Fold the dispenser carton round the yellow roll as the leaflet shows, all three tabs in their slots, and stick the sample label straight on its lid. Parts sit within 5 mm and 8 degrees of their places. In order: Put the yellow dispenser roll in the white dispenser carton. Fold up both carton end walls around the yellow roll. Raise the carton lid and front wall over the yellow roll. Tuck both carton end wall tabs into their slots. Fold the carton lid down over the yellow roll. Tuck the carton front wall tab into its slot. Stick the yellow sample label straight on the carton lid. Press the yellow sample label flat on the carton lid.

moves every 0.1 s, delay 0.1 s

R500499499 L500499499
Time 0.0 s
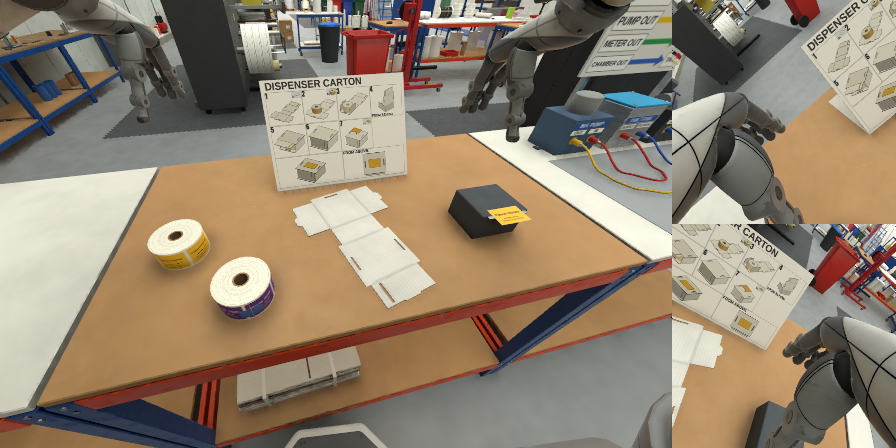C544 R563541357500600499489501599104t509490633i525612635m507613635r489613631e634535303 L424539367500600501511501401103t509510633i525388635m507387635r489387631e368537295

B499497502
B498489508
B496477517
B493465525
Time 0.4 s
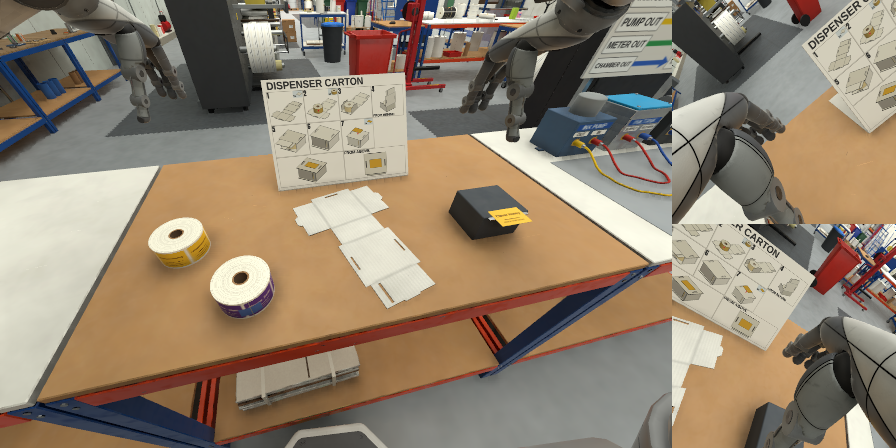C544 R563541357501600499489501599104t509490633i525612635m507613635r489613631e635535302 L424539367500600501511501401103t509510633i525388635m507387635r489387631e369537296

B491455532
B491448538
B490441543
R499500500 B489436547
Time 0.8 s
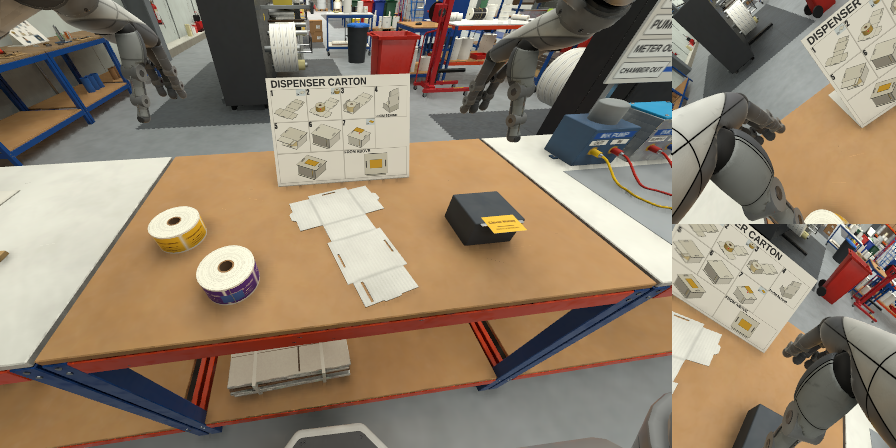C544 R563541357500600499489501599104t509490633i525612635m507613635r489613631e633535301 L424538367500600501511501401103t509510633i525388635m507387635r489387631e367537298

B489434548
B489434548
B489436546
B490441543
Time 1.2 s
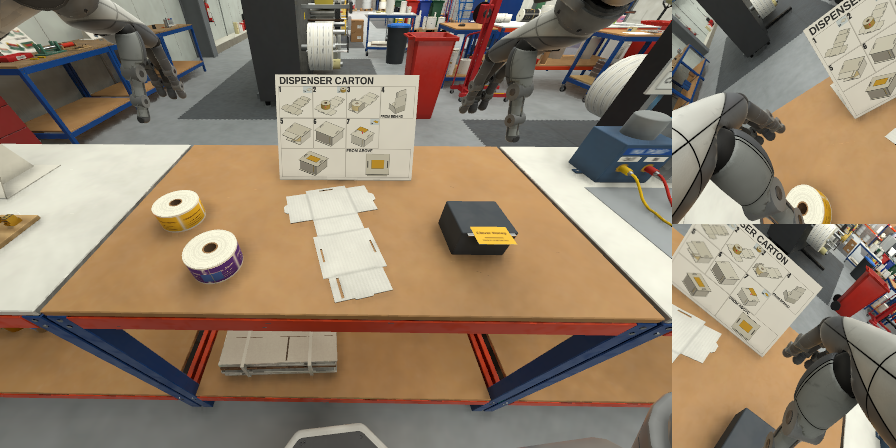C544 R563541357500600499489501599104t509490633i525612635m507613635r489613631e632535301 L424539367500600501511501401103t509510633i525388635m507387635r489387631e366537298

B491447539
B492455533
B493466525
L497500498 B495477517
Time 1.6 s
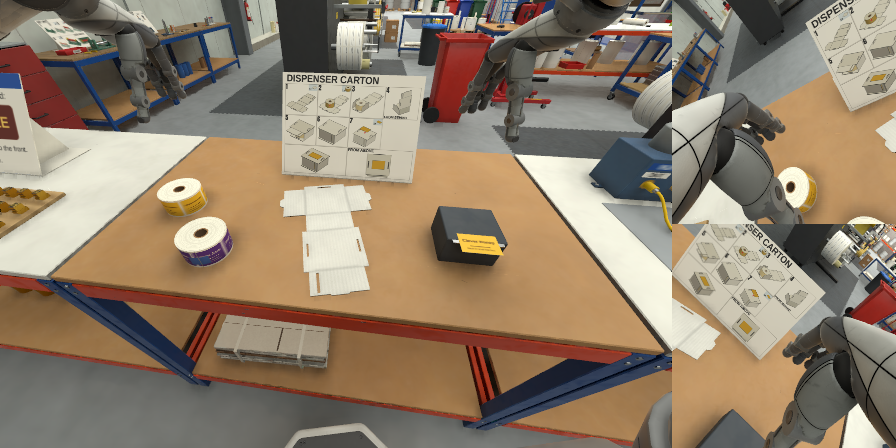C544 R563541357500600499489501599104t509490633i525612635m507613635r489613631e632535302 L424539367500600501511501401103t509510633i525388635m507387635r489387631e367537296

B497488508
hold
hold
hold
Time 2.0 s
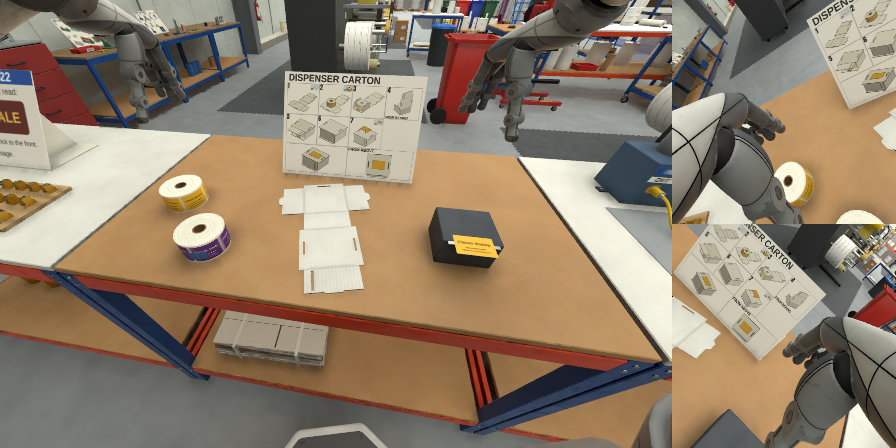C544 R562541357500600499489501599104t509490633i525612635m507613635r489613631e634535303 L424539367500600501511501401103t509510633i525388635m507387635r489387631e368537295

hold
hold
R500497499 L500496498
R499491499e499493502 L499491499e501493501
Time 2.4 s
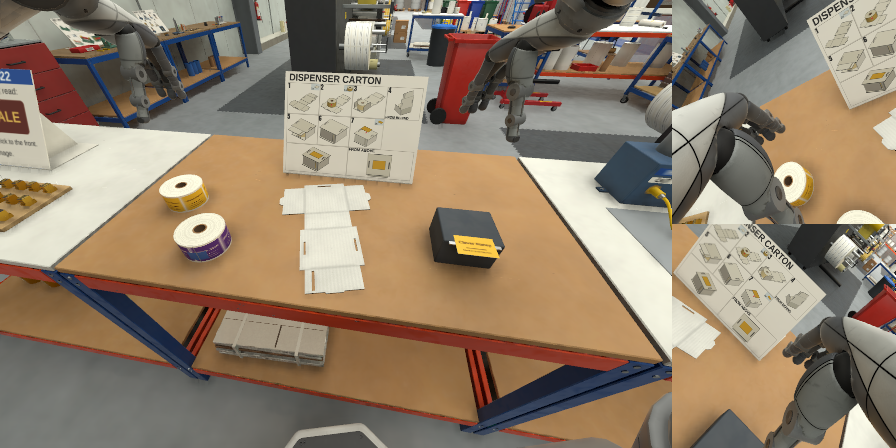C544 R563541357500600499489501599104t509490633i525612635m507613635r489613631e634535303 L424539367500600501511501401103t509510633i525388635m507387635r489387631e368537295

R499483499e499485502 L499484499e501485501
R500476498e499479502 L499477498e501480502
R500472498e498477503 L500473498e502477502
R500473498e498477503 L500473499e502476502
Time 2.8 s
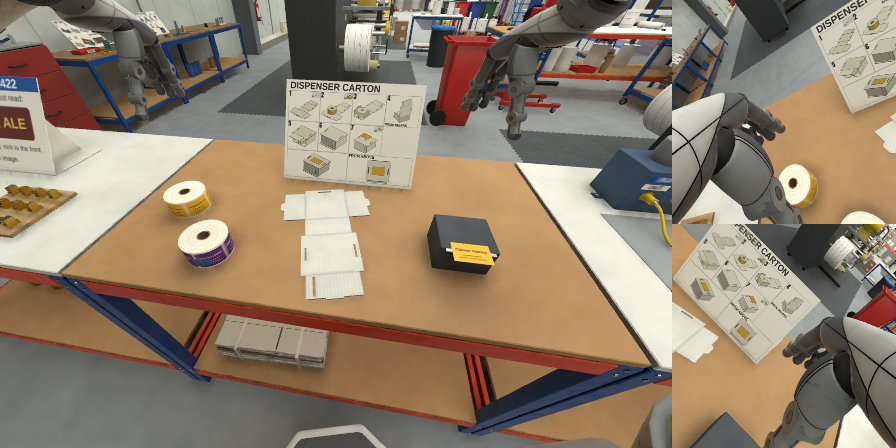C544 R563540356500600499489501599104t509490633i525612635m507613635r489613631e634536303 L424538367500600501511501401103t509510633i525388635m507387635r489387631e369538295

R500476499e498478502 L500475499e502478502
R499480499e499481502 L500479499e501481502
R499479499e499481502 L500479499e501481501
R500481499e499482501 L500481499e501482501
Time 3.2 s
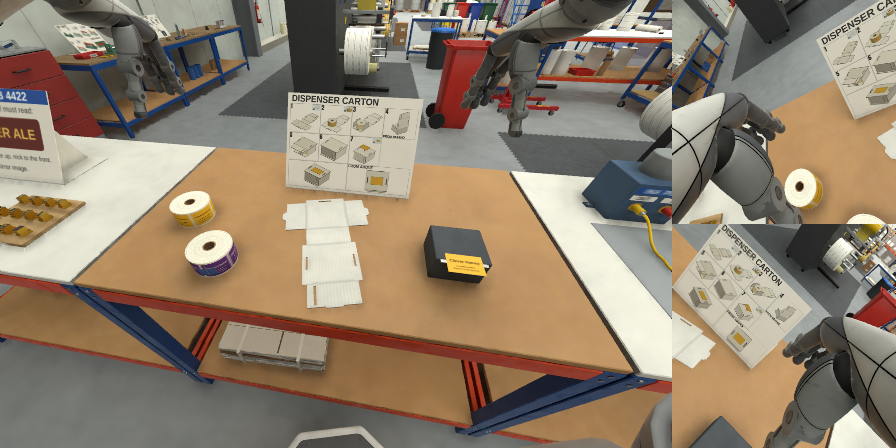C544 R563539356500600499489501599104t509490633i525612635m507613635r489613631e634535303 L424537367500600501511501401103t509510633i525388635m507387635r489387631e369537295

R500483499e500484501 L499483498e501484501
R500481499e499483502 L499482498e501484502
R500479499e499481502 L500479499e501481502
R500481498e500482501 L500481499e500481501
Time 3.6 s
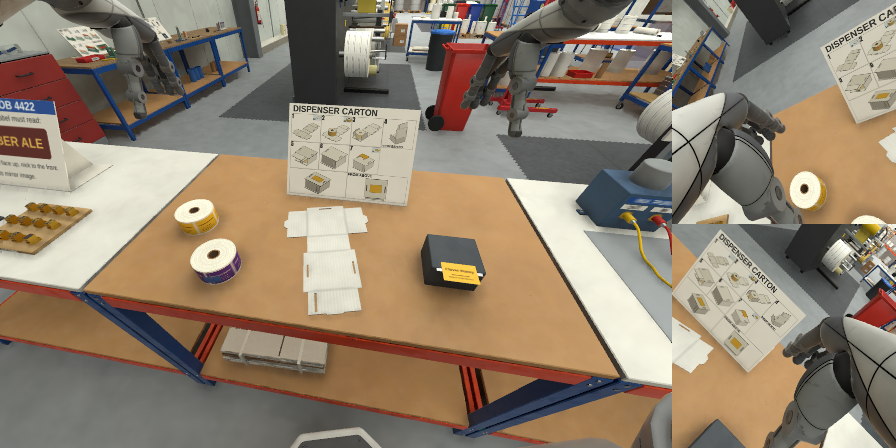C544 R563539357500600499489501599104t509490633i525612635m507613635r489613631e634535303 L424537367500600501511501401103t509510633i525388635m507387635r489387631e369537295

R500487498e501485500 L500486498e499485500
hold
R499498499
R499499499
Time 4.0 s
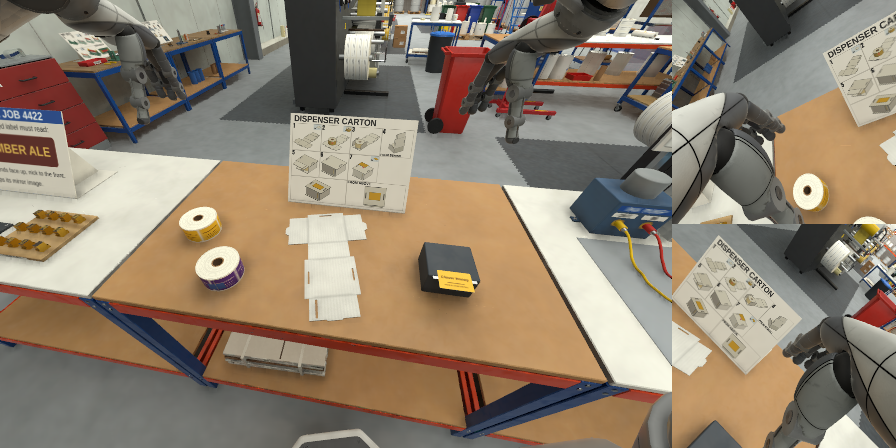C544 R563541357500600499489501599104t509490633i525612635m507613635r489613631e634535303 L424539367500600501511501401103t509510633i525388635m507387635r489387631e368537295

hold
hold
hold
Lt499504499i500495498m500498499
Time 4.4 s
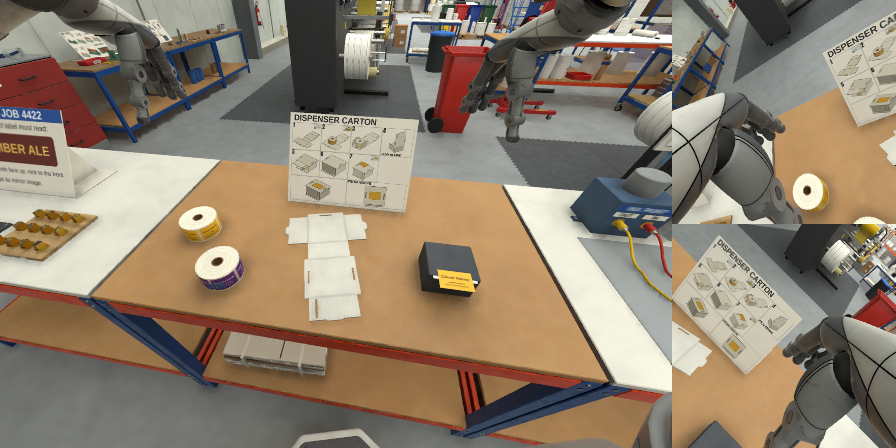C544 R563541356500600499489501599104t509490633i525612635m507613635r489613631e634535303 L424539367500600501511501401103t509510633i525388635m507387635r489387631e368537294

Lt498513494i500486493m500489494r500494497
Lt498522488i500475483m500480487r500486492
Lt498523485i500473479m500473480r500479485
Lt498516488i500483483m500483485r500479483
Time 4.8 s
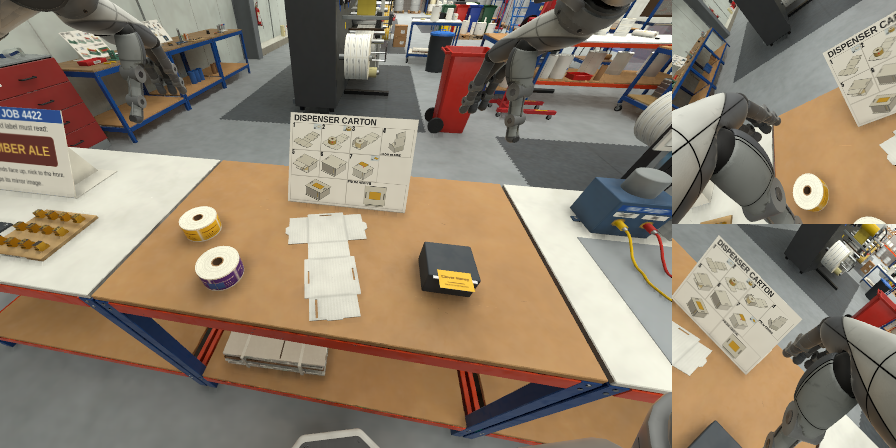C544 R563541356500600499489501599104t509490633i525612635m507613635r489613631e634535303 L424539367500600501511501401103t507526625i525370626m507373627r489378626e368537294

Lt499509492i500492490r500487488
Lm500496495r500493493
Lm500497497r500495495
L499500499t500499501i500502502m500501502r500501502
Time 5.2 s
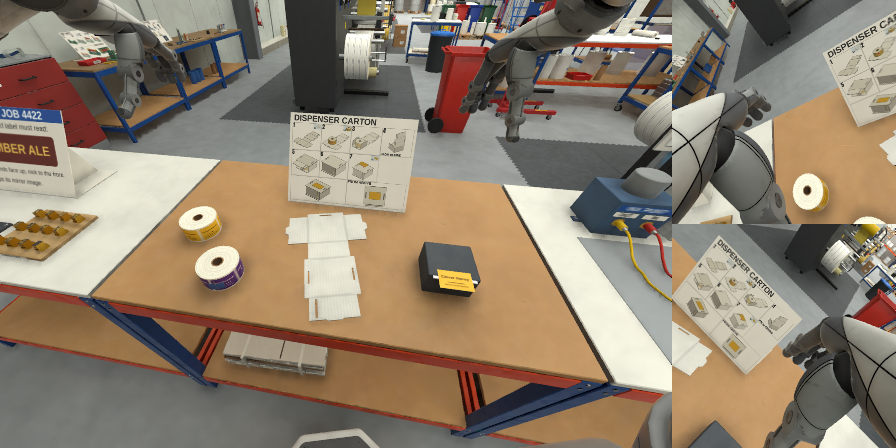C544 R563541356500600499489501599104t509490633i525612635m507613635r489613631e634535303 L424539367500600501511501401103t506539615i525358612m507359613r489360611e368537295

L497506501500503500500t501494504i500506506m500507507r500506506e496500495
L495513504500506500500t501492508i500509509m500510510r500511510
L491522506500509500500t501489510i500511510m500511510r500506505
L488528508500512500500t500496504i500506504m500505504r500505504
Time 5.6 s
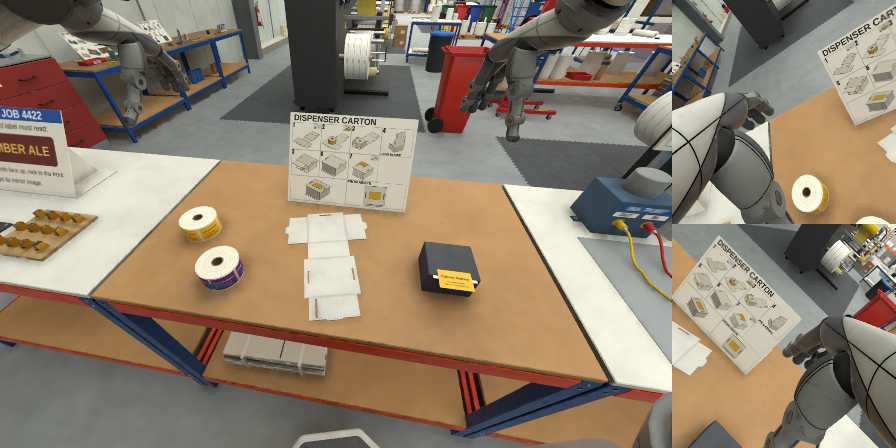C544 R563541356500600499489501599104t509490633i525612635m507613635r489613631e634535303 L423543368500600501505501400103t506533621i525365619m507366621r489367618e367537293

L486532509501513500500t500496503i500506504m500504503r500503503
L486532509501514499500t500499500i500502501m500501500
L487532509500514499500t499493504i500504503m500503501
L487532509500513500500t500499500i500500501m500501501
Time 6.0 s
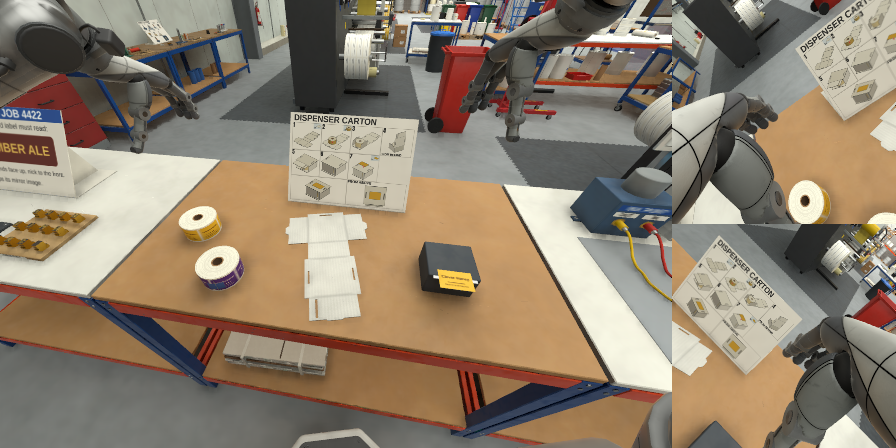C544 R563541356500600499489501599104t509490633i525612635m507613635r489613631e634535303 L417557373500600501484501401103t507528625i525371624m507371625r489370621e363546288

L487533509501513500500t499499501i500501501m500501501
L487533509501513500500t499494502i500504501m500503501
L487532509500513500500t500501499i500501500m499500500
L488531510500513500500i500499500m500499500
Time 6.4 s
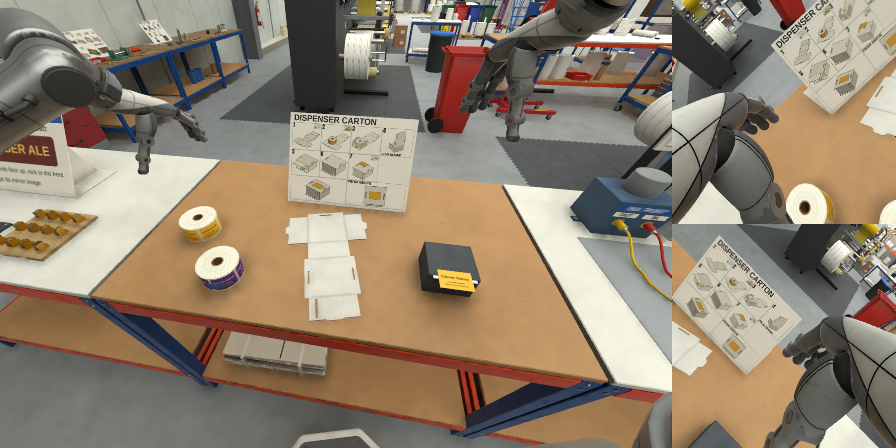C544 R563541356500600499489501599104t509490633i525612635m507613635r489613631e634535303 L412571377500600501465501406103t507523628i525375625m507373626r489371621e360554285

L488531510500513500500
L487532509500513500500
L487532509501513500500
L487533509501513500500
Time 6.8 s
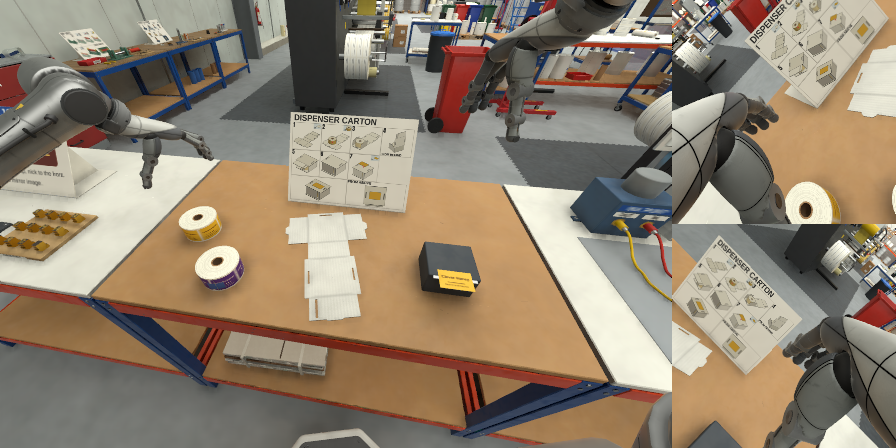C544 R563541356500600499489501599104t509490633i525612635m507613635r489613631e634535303 L406585382500600500447500415103t507526626i525372625m507372626r489371621e360561284

L487532509500514500500
L488530509500514500500
L489530509500513500500
L489531509500513500500
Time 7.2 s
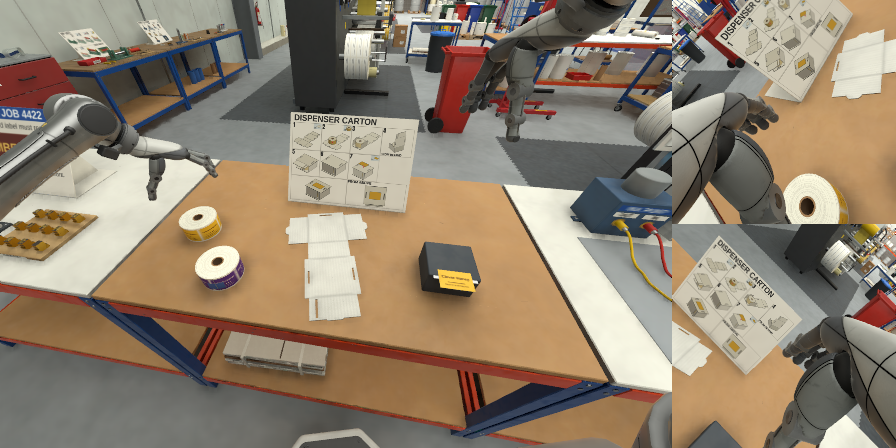C544 R563541356500600499489501599104t509490633i525612635m507613635r489613631e634535303 L401599386501600500431501428103t507526626i525372625m507372626r489371621e363567286

L490530508500512500500
L490526508501511500500
L491520506501509501500
L493515504500507501500
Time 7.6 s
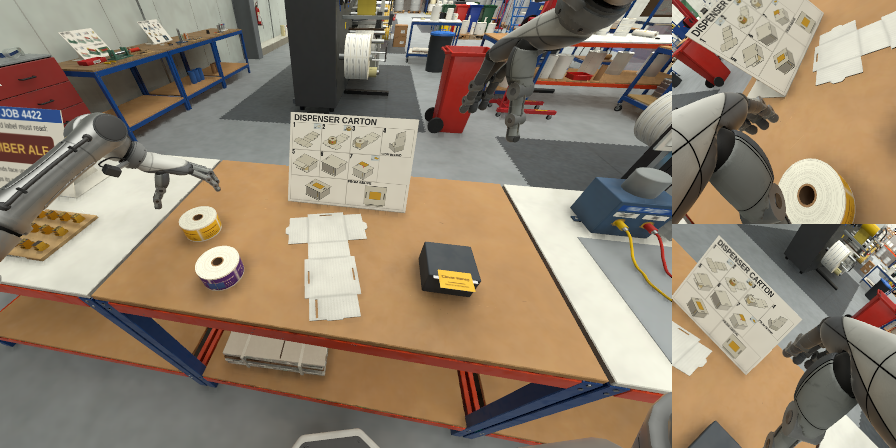C544 R563541356500600499489501599104t509490633i525612635m507613635r489613631e634535303 L396611390502600500419502441103t507526626i525372625m507372626r489371621e367572291

L497508502
L499501500
hold
hold
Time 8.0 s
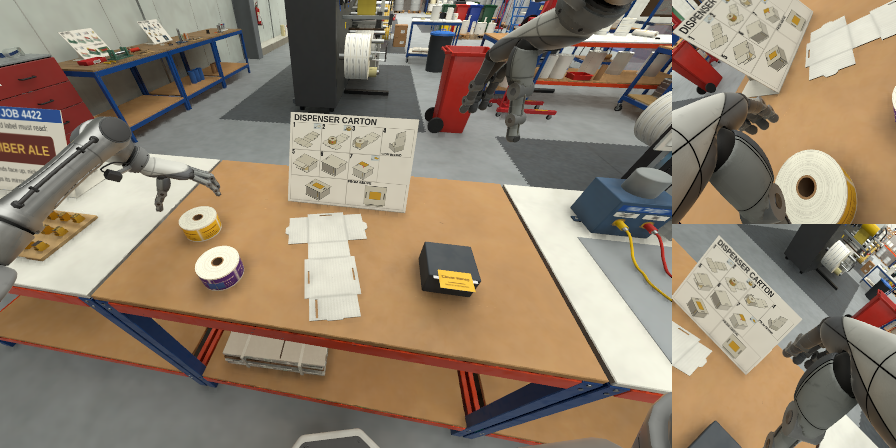C544 R563541356500600499489501599104t509490633i525612635m507613635r489613631e634535303 L395615391501600500417501445103t507526626i525372625m507372626r489371621e369574293

hold
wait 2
L500498498
hold
hold
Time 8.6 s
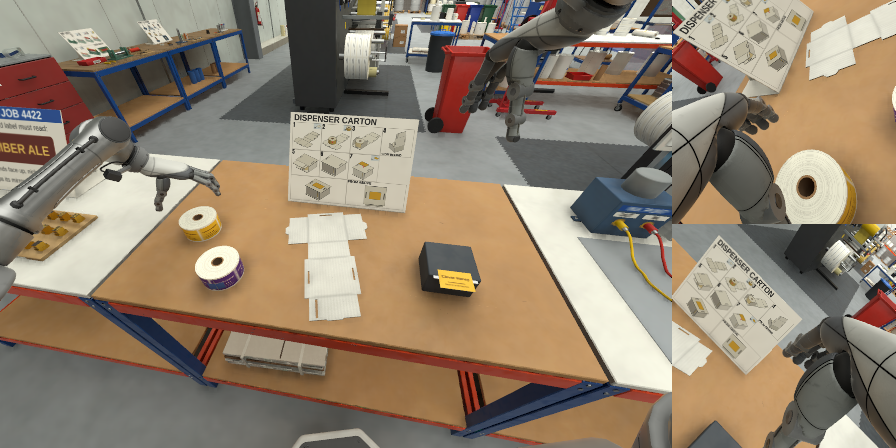C544 R563541356500600499489501599104t509490633i525612635m507613635r489613631e634535303 L395614391501600500417501445103t507526626i525372625m507372626r489371621e369574293

hold
L500504499
L500509499
L500516499e503505502
L500520499
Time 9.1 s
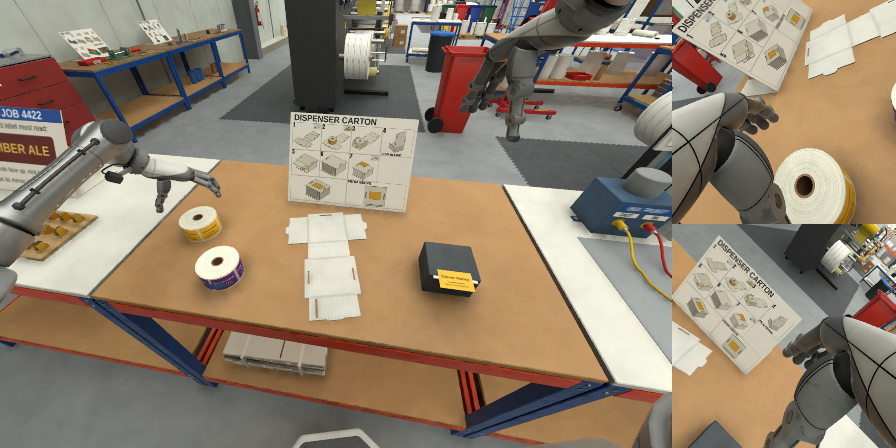C544 R563541356500600499489501599104t509490633i525612635m507613635r489613631e634535303 L395616391501600500417501445103t507526626i525372625m507372626r489371621e369574293

L500522499
L501522499
L500520499501500500500
L500518499
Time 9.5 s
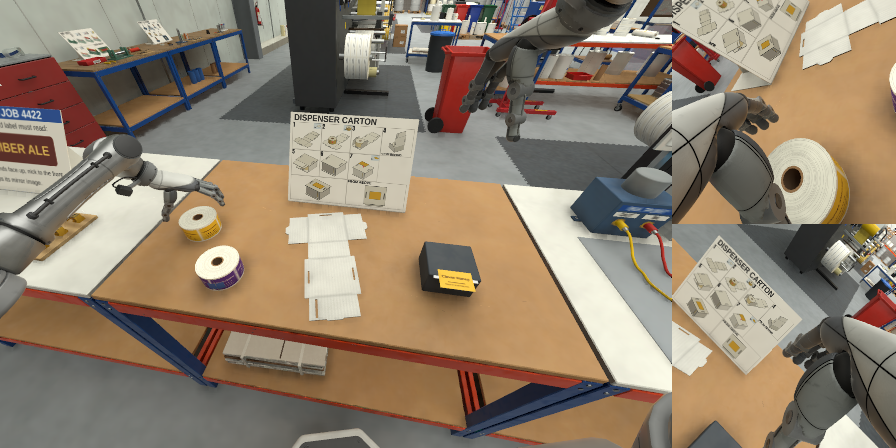C544 R563541356500600499489501599104t509490633i525612635m507613635r489613631e634535303 L395626391501600500417501445103t507526626i525372625m507372626r489371621e370578293

L500515500
L501510500
L501505499
hold
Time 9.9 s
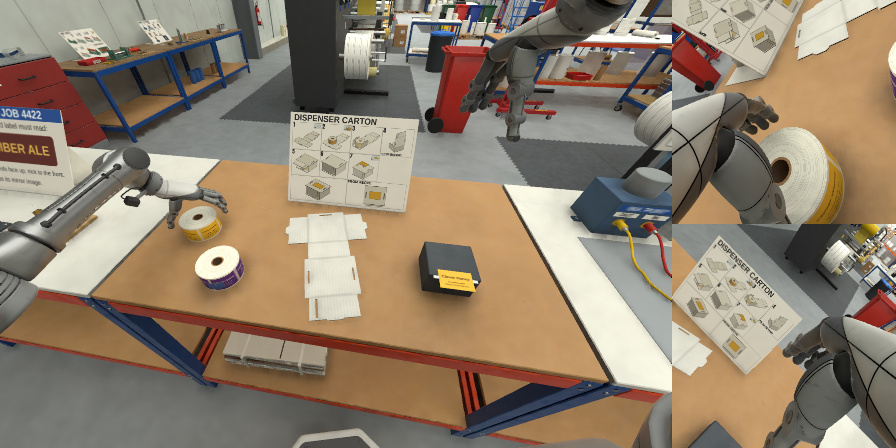C544 R563541356500600499489501599104t509490633i525612635m507613635r489613631e634535303 L395632391501600500417501445103t507526626i525372625m507372626r489371621e372581293

hold
hold
Lt501496501i500504503m500504503r500505503
Lt501494502i500505504m500505504r500506504
Li500506504m500506504r500506504
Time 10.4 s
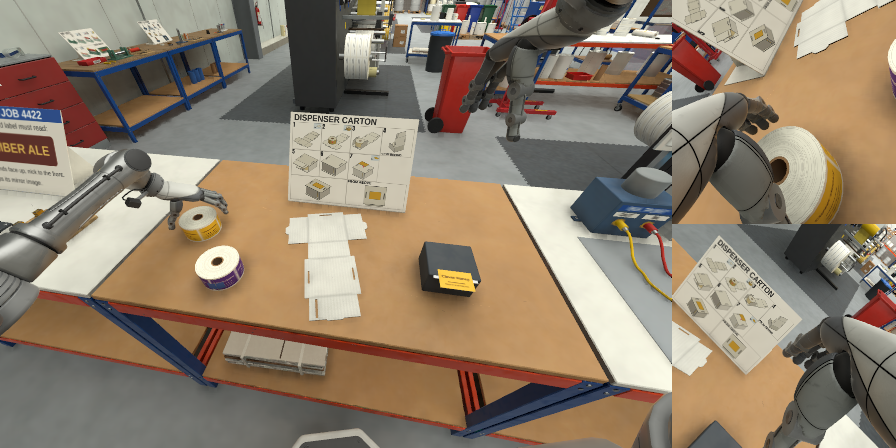C544 R563541356500600499489501599104t509490633i525612635m507613635r489613631e634535303 L395633391501600501417501445103t507525626i525373626m507372626r489372622e372582293

Lt501495502i500506504m500506504r500505503
Li500506504m500506504r500505503
Li500506503m500506503r500505503
Lt500498502i500507504m500506503r500504503
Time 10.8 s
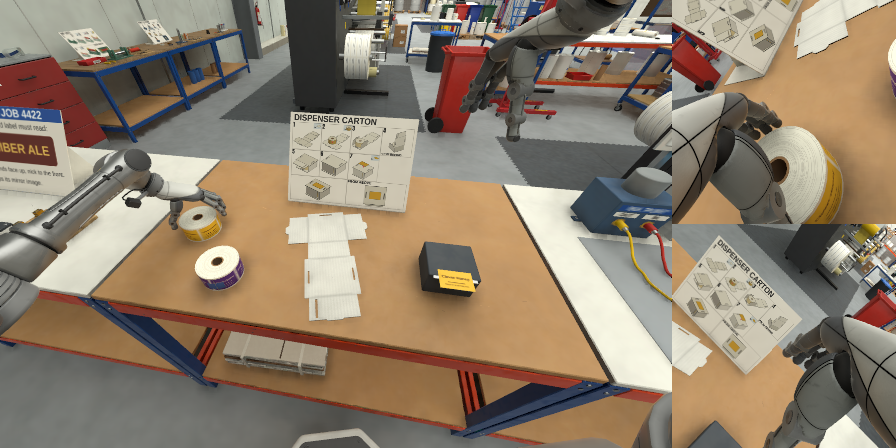C544 R563541356500600499489501599104t509490633i525612635m507613635r489613631e634535303 L395633391501600501417501445103t508518628i525380631m506380632r489379627e372582293

Lt500497502i500507503m500506502r500504503
Lt500496503m500505502r500505503
Lt501494503i500505501m500505501r500506502
Lt501495503i500499500r500506501
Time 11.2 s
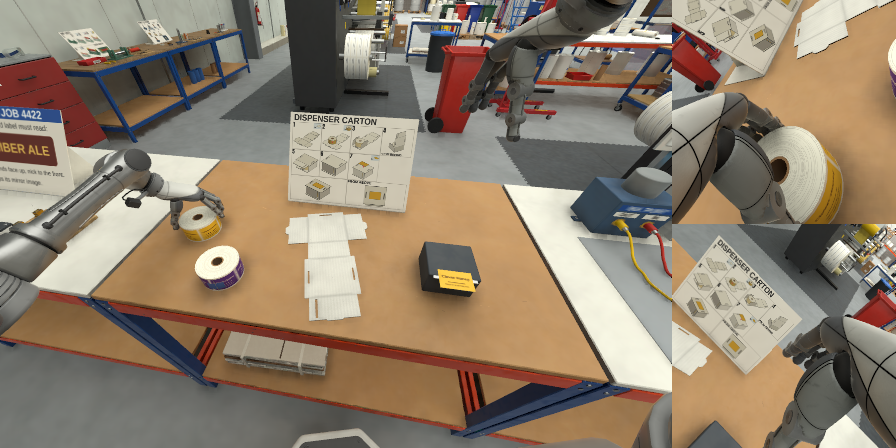C544 R563541356500600499489501599104t509490633i525612635m507613635r489613631e634535303 L395633391501600501417501445103t508515631i525388635m506387635r489385631e372582293

Lt500499500m500505500r500505500
Lm500505500r500504500
Lt501489503i500504501m500501500r500503500
L500500499t501475507i500510503m500503501
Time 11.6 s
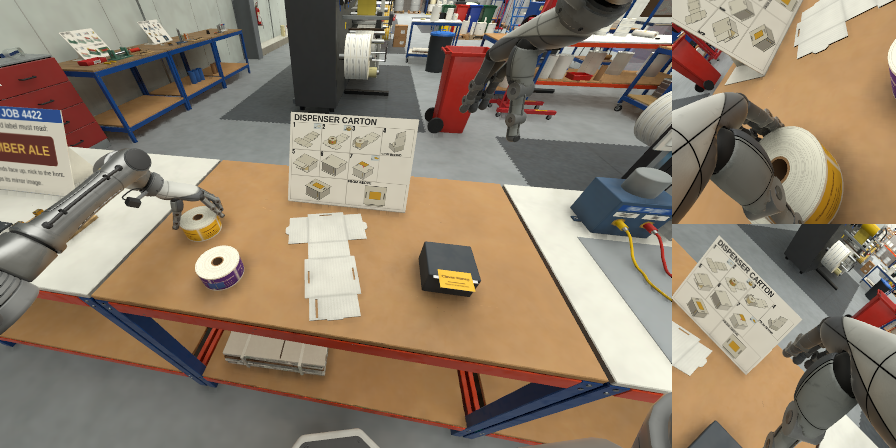C544 R563541356500600499489501599104t509490633i525612635m507613635r489613631e634535303 L395633392501600500417501445103t508517630i525386634m506391635r489391631e372581293

Lt501463508i499516504m500507501
Lt501460507i499517504m500509501
L501500499t501462506i499517504
L502498499t501464505m500510500
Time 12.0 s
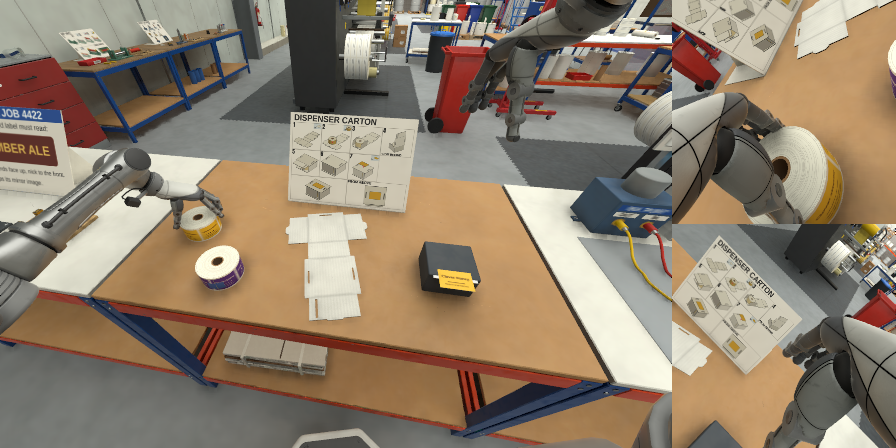C544 R563541356500600499489501599104t509490633i525612635m507613635r489613631e634535303 L395632392500600500417501445103t508514632i525387635m506391636r489393631e372581293

L502494499t501465505i498518504
L503491500t500466504i498518504r500505501
L503488500t500467504m500512500
L503486500t500467504
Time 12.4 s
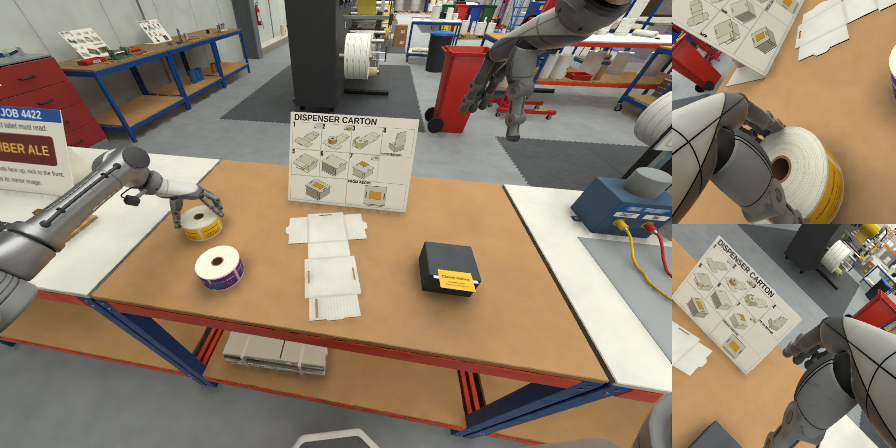C544 R563541356500600499489501599104t509490633i525612635m507613635r489613631e634534303 L395631391501600500417501445103t509511633i526388635m506390636r489393632e372581293

L502486499t500466504m501511500r500503500
L503487499t500466504m501510500
L502488500t500466504
L502491500t500466504r500504500
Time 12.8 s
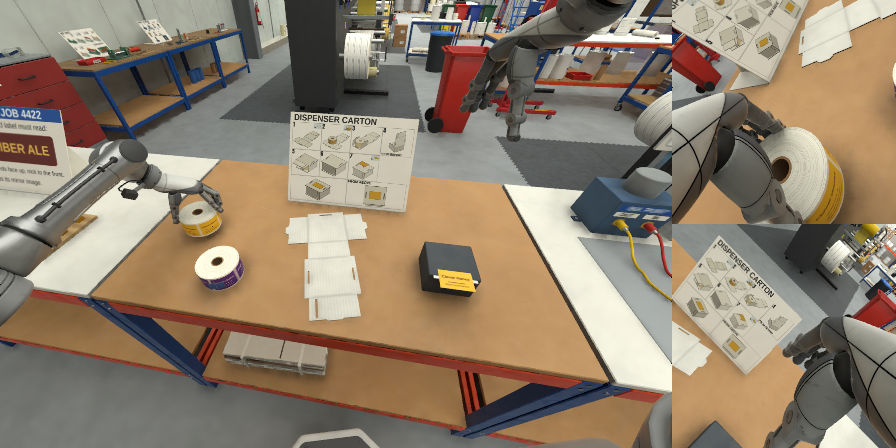C544 R563540356500600499489501599104t509490633i525612635m507613635r489613631e634534303 L396626392501600501417501445103t509512632i526389635m506391636r489394632e371579293

L501494500t500466504
L501496499t500466504
Lt500466504r501502500
Lt500466504
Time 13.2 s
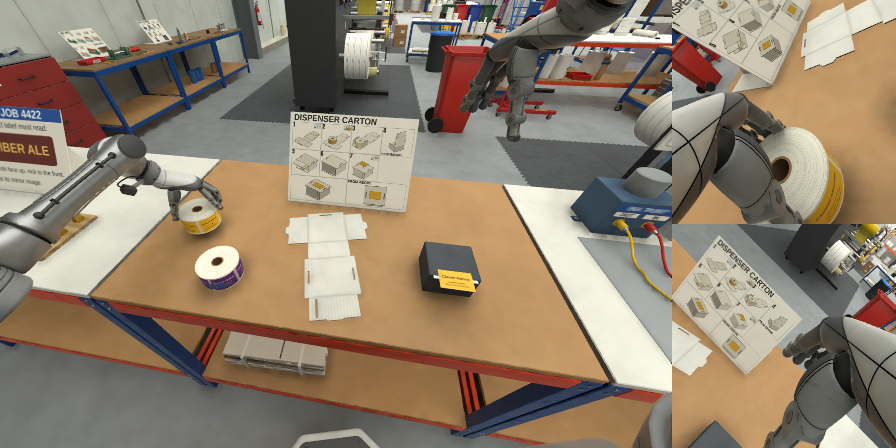C544 R563541356500600499489501599104t509490633i525612635m507613635r489613631e634534302 L397625392501600500417501445103t509511632i526389635m506391636r488394631e371578294

Lt499466504
L504497499t499467504
L511496499500501500500t499467504i497516503
L520495499t499467504
L528494498500502500500t499467504
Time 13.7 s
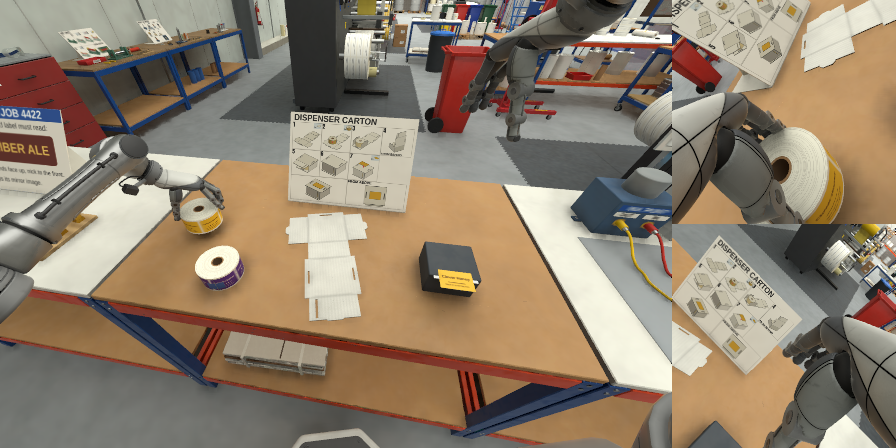C544 R563541356500600499489501599104t509490633i525612635m507613635r489613631e634534303 L399624392501600500416501445103t509511632i526389635m506391636r489394631e372578294

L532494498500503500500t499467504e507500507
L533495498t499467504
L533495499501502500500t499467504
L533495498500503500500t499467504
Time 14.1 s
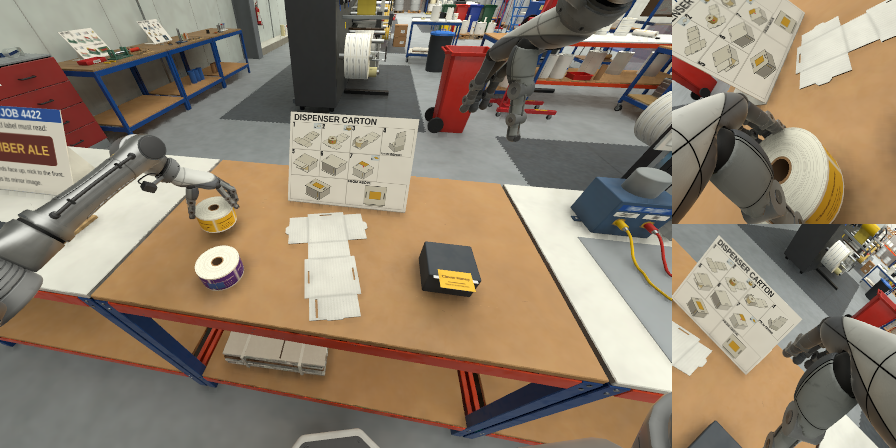C544 R563541356500600499489501599104t509490633i525612635m507613635r489613631e634534303 L411623392501600500415501448103t509512632i525389635m506391636r489394631e373579296

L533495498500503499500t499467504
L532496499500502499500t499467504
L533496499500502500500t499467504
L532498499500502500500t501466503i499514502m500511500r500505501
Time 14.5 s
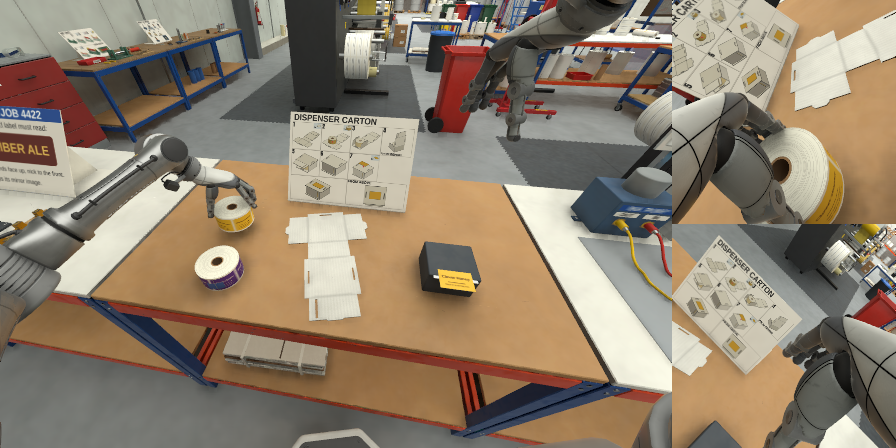C544 R563541356500600499489501599104t509490633i525612635m507613635r489613631e634534303 L425622392502600500413501451098t509508634i525394637m506392635r489394631e377580299

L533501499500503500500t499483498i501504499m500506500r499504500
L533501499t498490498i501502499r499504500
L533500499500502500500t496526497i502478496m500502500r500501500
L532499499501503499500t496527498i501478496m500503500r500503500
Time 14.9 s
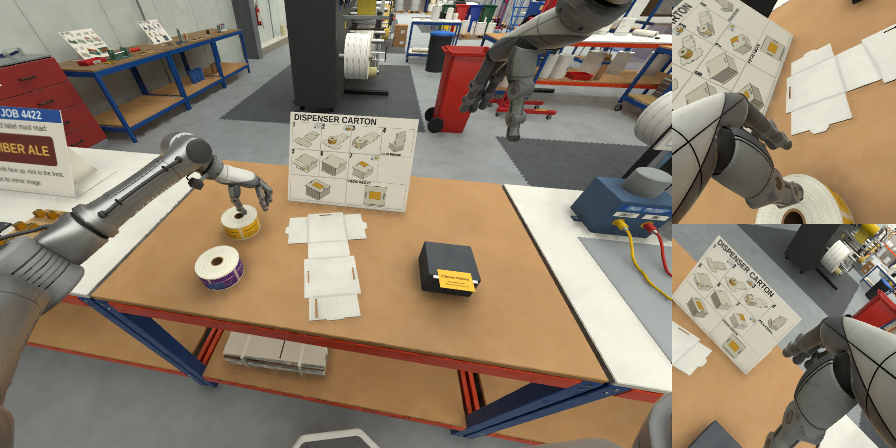C544 R563541356500600499489501599104t509490633i525612635m507613635r489613631e634534303 L439622393501600500411501454046t515472636i523415640m507404636r489400632e383582304

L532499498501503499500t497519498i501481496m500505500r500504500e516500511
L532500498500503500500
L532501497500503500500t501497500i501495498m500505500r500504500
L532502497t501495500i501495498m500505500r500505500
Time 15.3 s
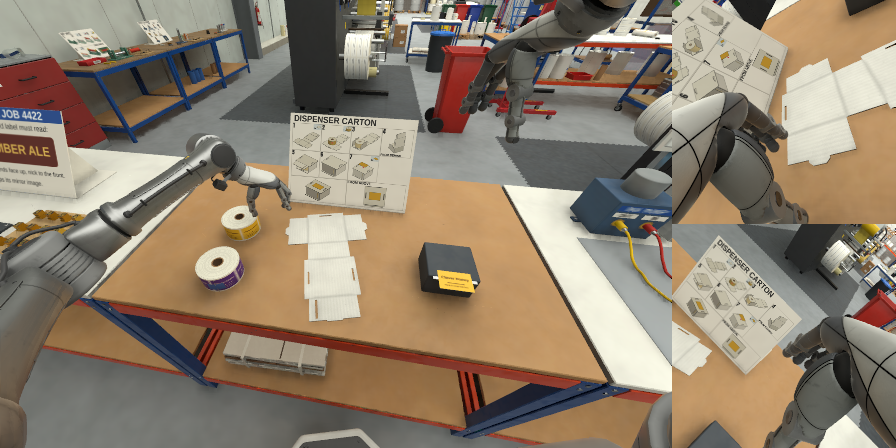C544 R563541356500600499489501599104t509490633i525612635m507613635r489613631e634535302 L453623393501600500409501457076t511496634i524397638m507409636r489404632e389583308

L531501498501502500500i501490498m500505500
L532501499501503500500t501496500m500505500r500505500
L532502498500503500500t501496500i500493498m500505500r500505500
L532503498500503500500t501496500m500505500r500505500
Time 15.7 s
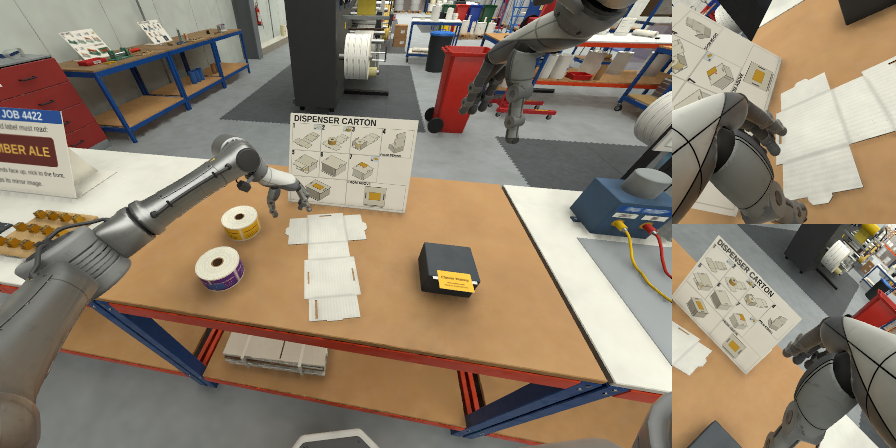C544 R563541356500600499489501599104t509490633i525612635m507613635r489613631e634535302 L467624392501600500408501461072t512491634i525390636m507415636r489409632e396584312

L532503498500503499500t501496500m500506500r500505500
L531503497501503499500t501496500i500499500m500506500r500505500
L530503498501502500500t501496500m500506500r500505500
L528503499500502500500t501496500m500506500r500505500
